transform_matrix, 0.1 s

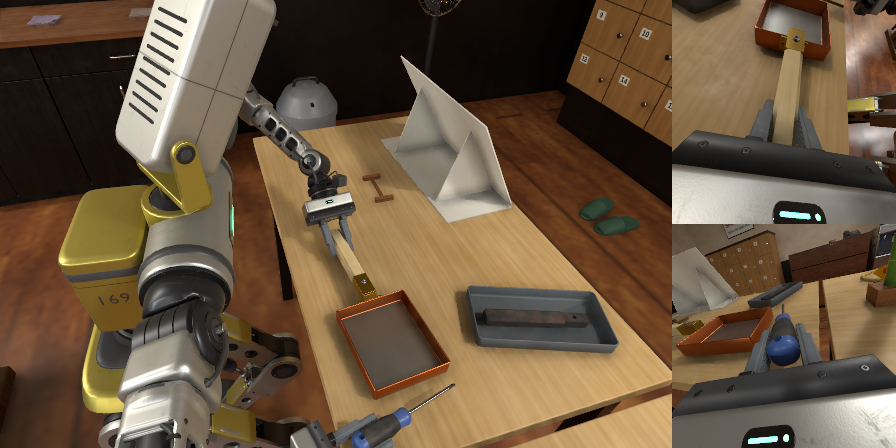R 295 -284 47, 94 35 -5, 35 -94 0, 33. L 320 130 34, 16 -81 -57, -98 -19 0, 29. Base. Camera 177 -550 732, 14 73 -67, 98 -18 1
right matrix: 0.045 0.349 0.936 0.295 0.015 -0.937 0.349 -0.284 0.999 -0.001 -0.047 0.047; gripper: 0.033
left matrix: 0.106 -0.982 0.157 0.320 -0.561 -0.190 -0.806 0.130 0.821 -0.002 -0.571 0.034; gripper: 0.029
base: 0.000 0.000 0.000

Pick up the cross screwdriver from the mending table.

right matrix: 0.041 0.414 0.909 0.316 0.001 -0.910 0.414 -0.267 0.999 -0.016 -0.038 0.079; gripper: 0.023
left matrix: 0.106 -0.982 0.157 0.320 -0.560 -0.189 -0.807 0.130 0.822 -0.002 -0.570 0.034; gripper: 0.000
